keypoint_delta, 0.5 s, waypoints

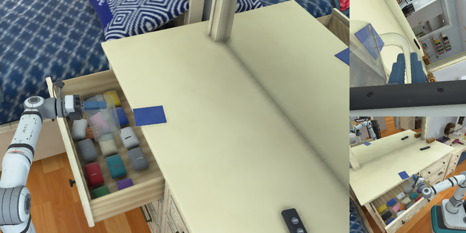R -196 926 845, 99 3 16, 9 -92 -38, 9. Camera 1310, 5 75 66, 100 -6 0

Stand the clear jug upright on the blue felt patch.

R532441435492516519497548509
